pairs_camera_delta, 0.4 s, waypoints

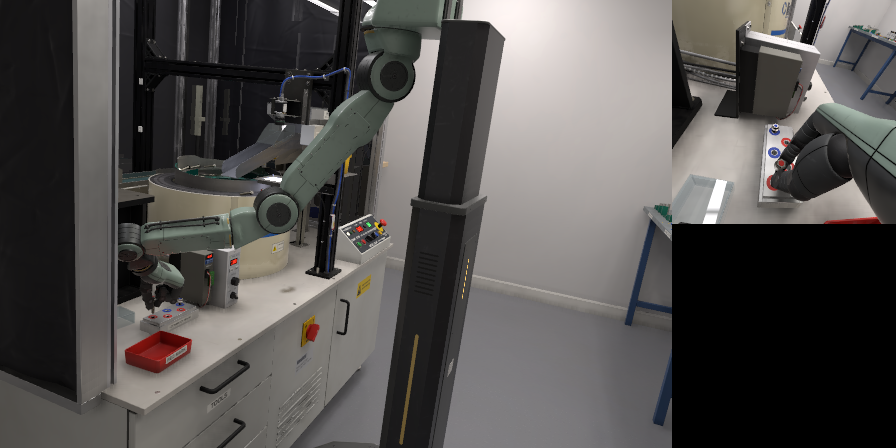R -481 208 1373, -36 82 44, 69 -9 72, 0, tips 19 45 149, 22 67 151, 8 53 80, -13 50 71. Base. Camera 638, 10 -97 -23

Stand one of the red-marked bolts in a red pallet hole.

position x=-1 y=+13 z=+3 rotation rx=-0.1 ry=+0.0 rz=+0.0 thumb thumb_x=+1 thumb_y=+6 thumb_z=-2 index index_x=+1 index_y=-6 index_z=-2 middle middle_x=+0 middle_y=+0 middle_z=-1 ring ring_x=+0 ring_y=+0 ring_z=+0 | base forward=+0 left=+0 turn_left=+0.0
